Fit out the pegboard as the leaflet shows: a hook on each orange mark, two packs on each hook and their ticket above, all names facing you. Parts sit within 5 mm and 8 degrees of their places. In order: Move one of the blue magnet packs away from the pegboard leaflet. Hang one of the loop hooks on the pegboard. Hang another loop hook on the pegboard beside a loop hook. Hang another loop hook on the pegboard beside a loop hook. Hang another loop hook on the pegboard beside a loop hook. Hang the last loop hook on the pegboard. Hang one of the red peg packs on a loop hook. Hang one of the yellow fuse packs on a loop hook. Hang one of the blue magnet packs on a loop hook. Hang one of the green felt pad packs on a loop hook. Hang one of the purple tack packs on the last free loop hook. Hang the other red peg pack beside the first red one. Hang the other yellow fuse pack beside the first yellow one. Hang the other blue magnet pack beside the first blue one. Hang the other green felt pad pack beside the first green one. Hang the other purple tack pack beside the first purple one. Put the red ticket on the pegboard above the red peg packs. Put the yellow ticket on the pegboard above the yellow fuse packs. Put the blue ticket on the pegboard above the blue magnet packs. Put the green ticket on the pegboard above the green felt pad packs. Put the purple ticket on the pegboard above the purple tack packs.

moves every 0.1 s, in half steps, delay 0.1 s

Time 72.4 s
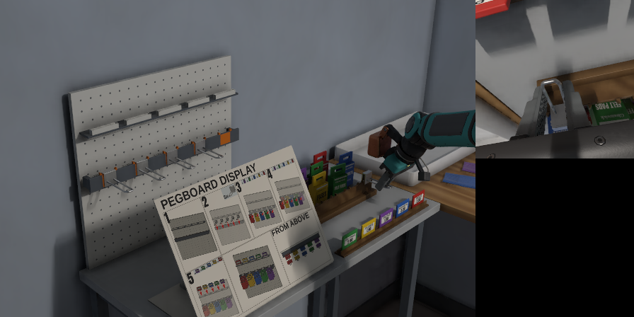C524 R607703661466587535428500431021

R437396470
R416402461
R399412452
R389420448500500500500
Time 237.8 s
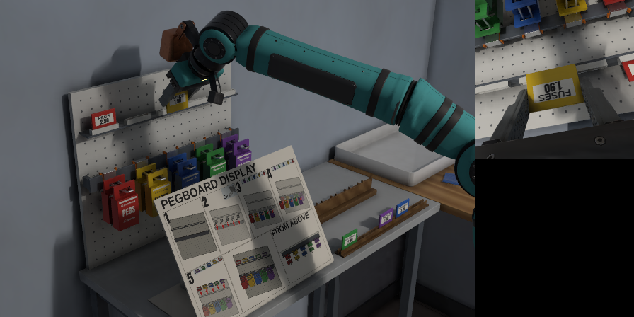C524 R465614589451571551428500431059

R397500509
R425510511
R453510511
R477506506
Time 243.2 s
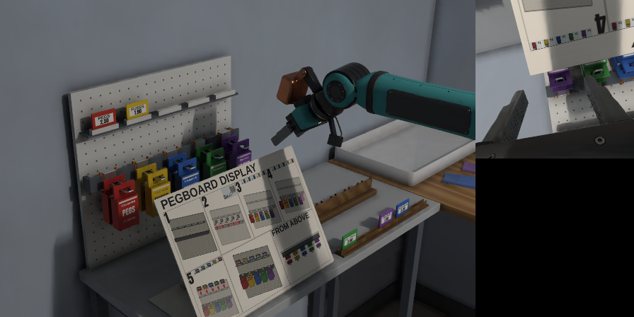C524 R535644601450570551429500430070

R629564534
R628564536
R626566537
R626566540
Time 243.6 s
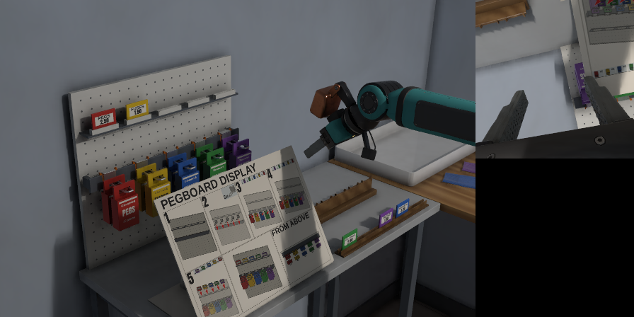C524 R555654607450570551429500430070

R626568540
R626568540
R625568539
R625568539
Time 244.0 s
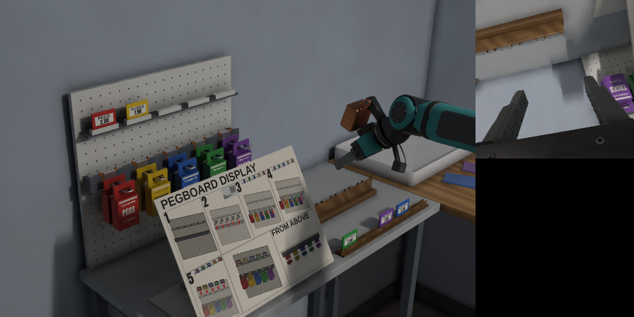C524 R574665614450570551429500430070

R625568539
R625570539
R623572540
R622574541
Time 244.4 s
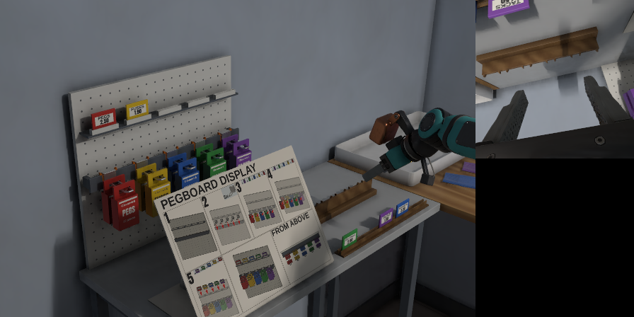C524 R594676620450570551429500430070

R619578541
R615580540
R599580536
R581576532
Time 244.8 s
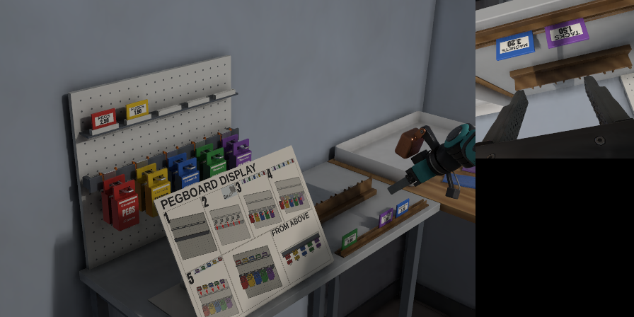C524 R612688626450570551429500430070

R558564523
R540548517
R521528510
hold
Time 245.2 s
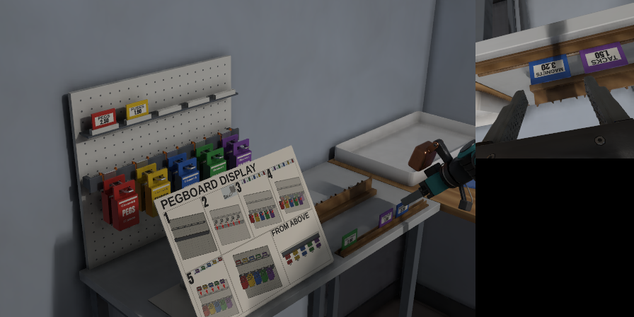C524 R621698630450570551428500430070

R504504501
R501500499
hold
hold
hold
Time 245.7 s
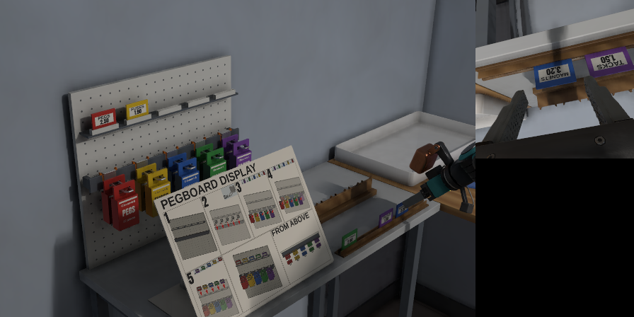C524 R622699631451571551428500430070

hold
R497498497
hold
R497498497
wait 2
R492510506500502500500
R483522517
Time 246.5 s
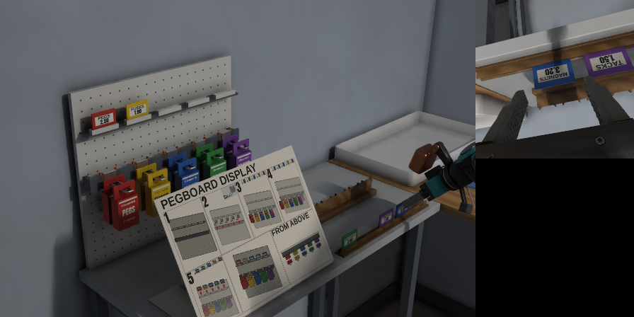C524 R622699631451571551428500430070

R474536527
R471542533
R474538527
R478532523
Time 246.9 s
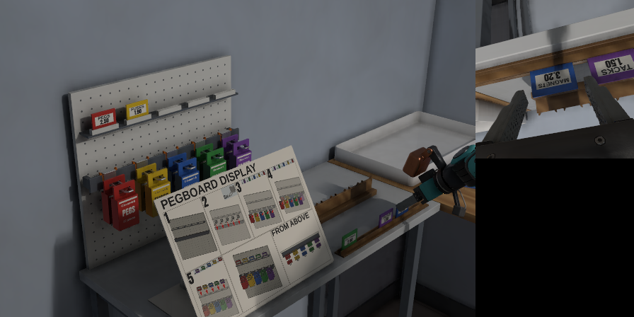C524 R618704634451571551428500431070

R486518512500500500500
hold
R497502500
hold
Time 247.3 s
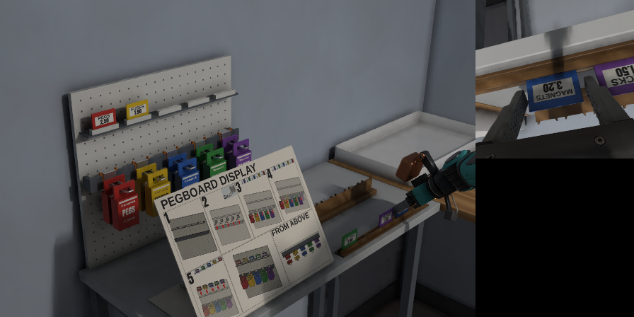C524 R616708637451571551428500431070

hold
R500498500500500500483
hold
hold
R500496497
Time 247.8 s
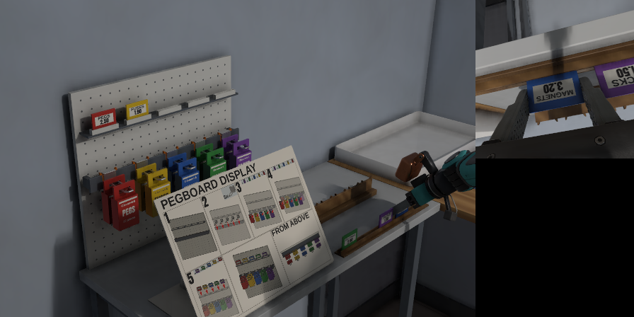C524 R615709638451571551428500431059

R500486497
R500468497500500500493
R496440499
R486412500
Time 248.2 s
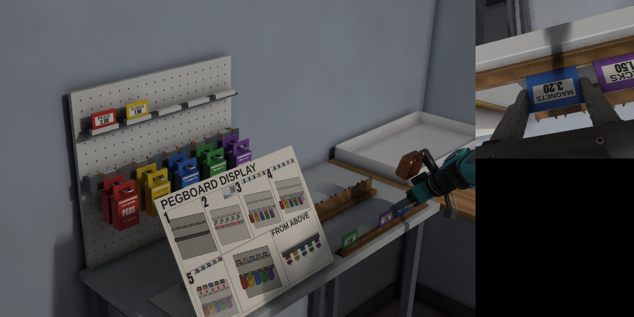C524 R615706638451571551428500431059

R467392499
R442384494
R416388486
R398396480
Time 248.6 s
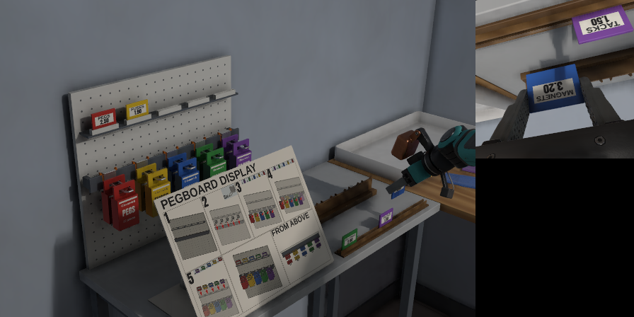C524 R611693638451571551428500431059

R386406474
R379412470
R376416468501500501500
R373420468
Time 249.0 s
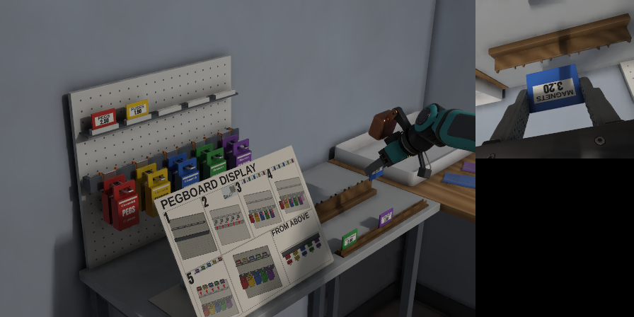C524 R592676634452571551427500431059

R373422468
R373424468
R373424468
R372424467
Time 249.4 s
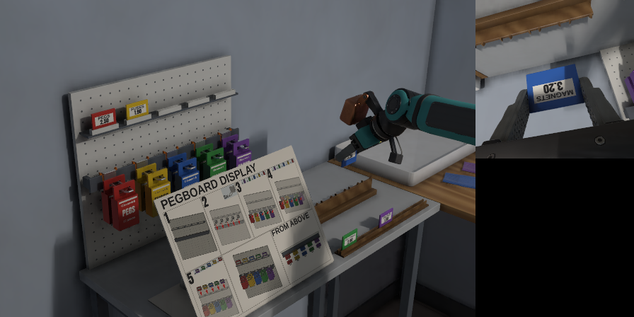C524 R572664629452571551427500431059

R372424467
R372426467
R372426467
R372426467
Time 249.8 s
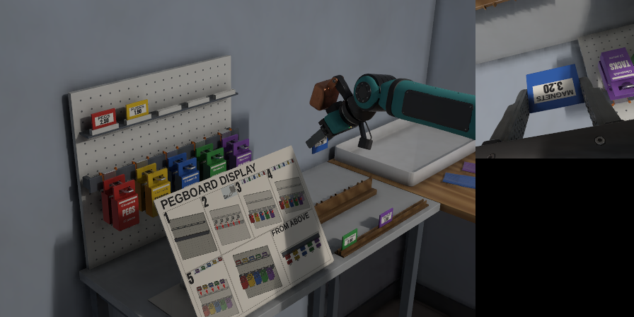C524 R552653625452571551427500431059

R373424465
R373426465
R373426465
R372428467
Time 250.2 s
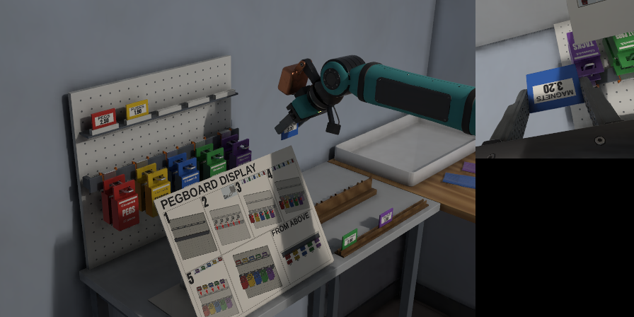C524 R532642620452571551427500431059

R373426465
R373428465
R372428464
R370428465
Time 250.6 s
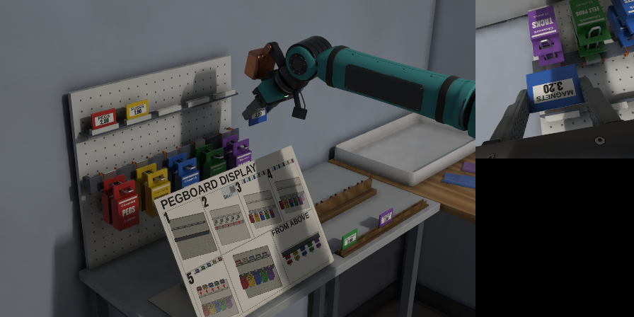C524 R512631615452571551427500431059

R369430467501500501500
R370432468
R369436470
R368442471
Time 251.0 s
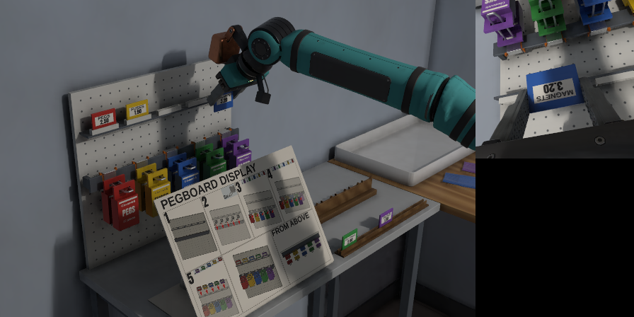C524 R491620610452571552427501432059

R369456478
R379476485
R401492494
R426506502
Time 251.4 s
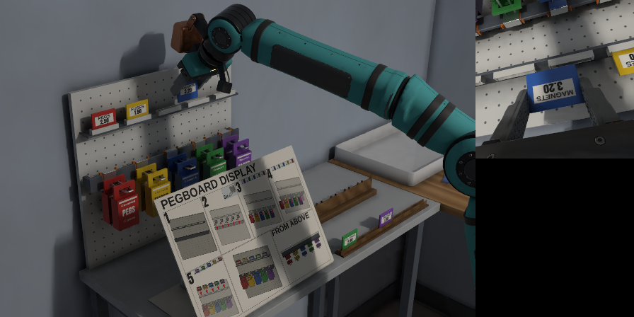C524 R471614606452571552427501432059

R455508504
R477506503
hold
R500498500
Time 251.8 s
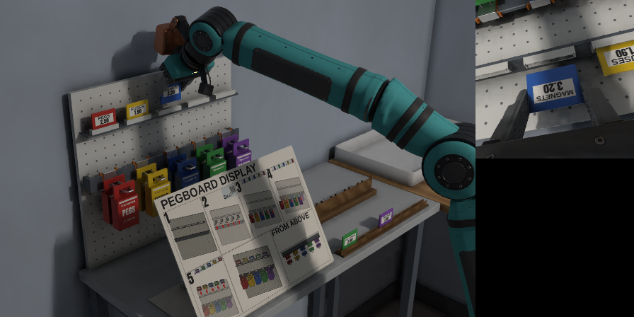C524 R463616607452571552427500431059

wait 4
R507496501
hold
hold
hold
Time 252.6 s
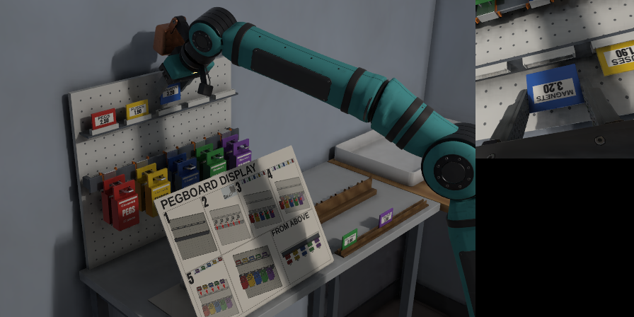C524 R463616607452571552427500431059

hold
R499506504
R493512507
R492518509
R494520506
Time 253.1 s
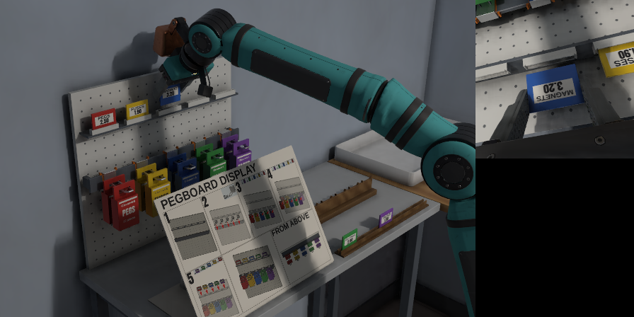C524 R462617608452571552427500431059

R500518503
R503516500
R504516498
R504514498
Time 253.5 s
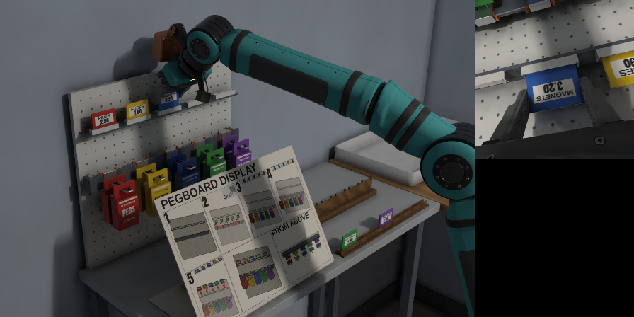C524 R461620608452571552427500431059

R503510500
R503506500
hold
hold
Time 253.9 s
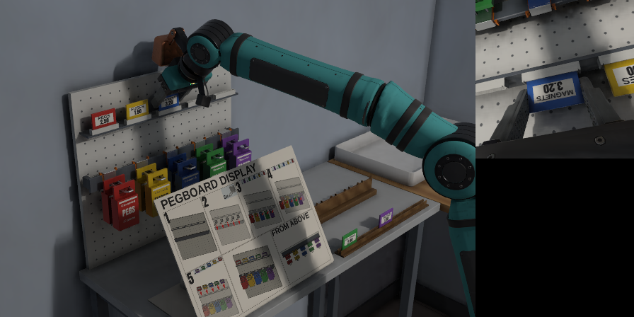C524 R461622608452571552427500431059

hold
R503498500500500500514
R503498500500500500511
hold
R504496498
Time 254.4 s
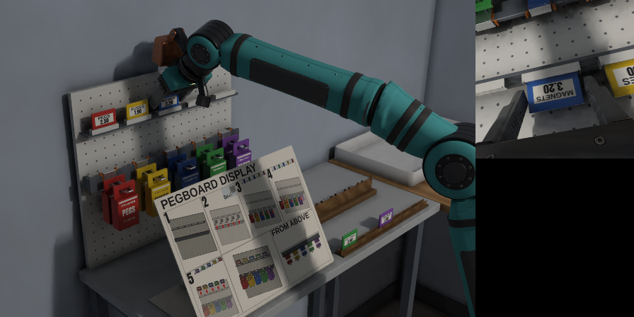C524 R461623608452571552427500431070

R510488493
R519474482
R536462471
R553452459
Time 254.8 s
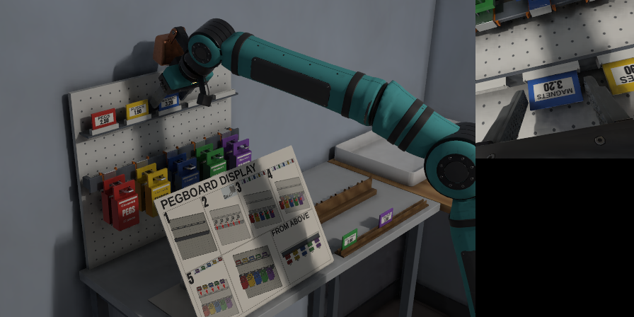C524 R462621607452571552427500431070

R578462453
R603484452
R622514456
R632538462
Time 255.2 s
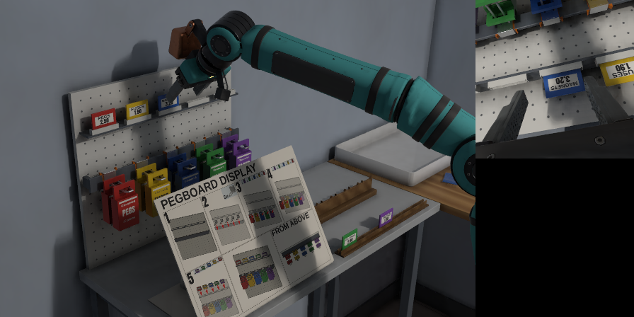C524 R474617600451570552427500431070

R633554467
R632564471
R632570474
R631574475
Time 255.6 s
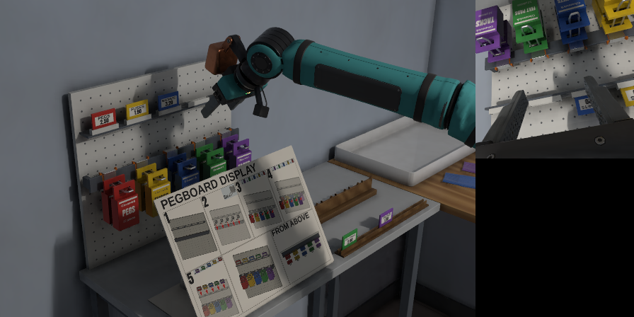C524 R492623596451570552427500431070

R632576477499498499500
R630578477
R628580481
R624584483
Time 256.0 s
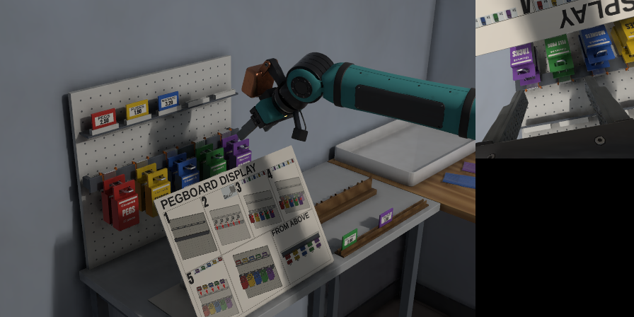C524 R514637592451570551428500431070

R623590485
R620592488
R619594490
R616596493
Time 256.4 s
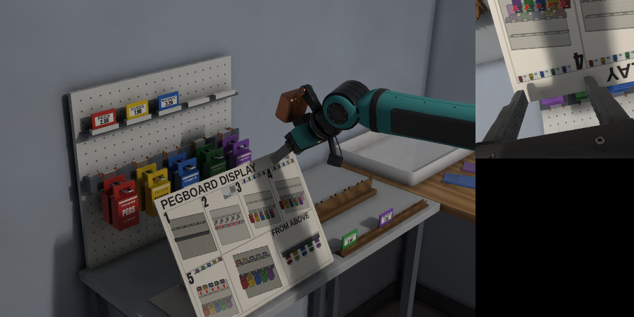C524 R533651590451570551428500431070

R614598494
R614600494
R612600494
R612602494
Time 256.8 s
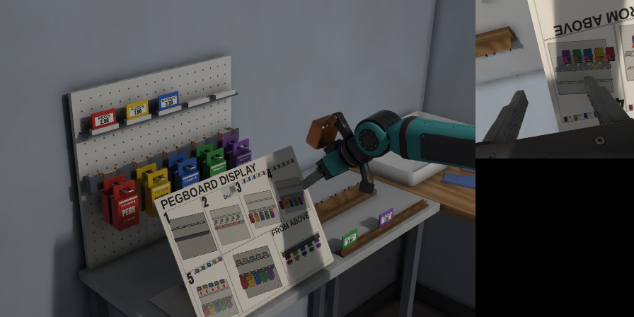C524 R549665589451571551428500430070

R607604496
R606606497
R596604499
R582600499
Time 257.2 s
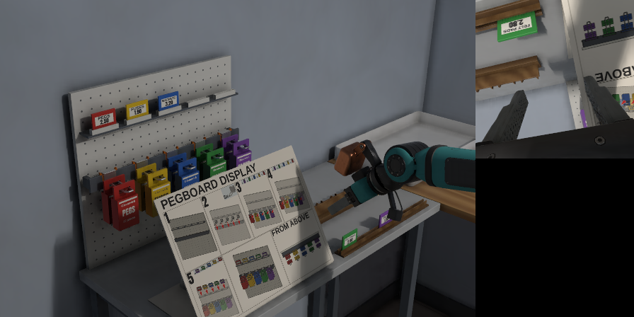C524 R568684589450571551428500430070

R564586501
R544568501
R528546502
hold
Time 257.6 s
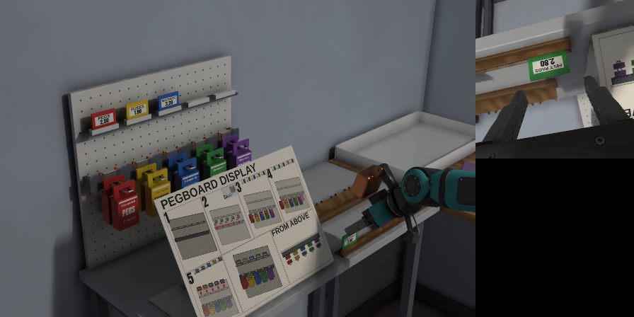C524 R577697589451571551428500430070

R508510500
hold
hold
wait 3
R499498499
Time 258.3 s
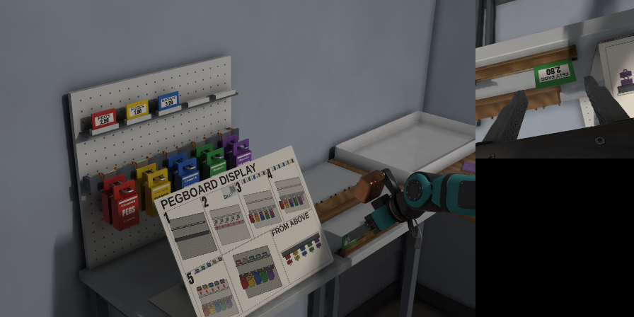C524 R579699589451571551428500431070

R497500497
hold
hold
R501498499
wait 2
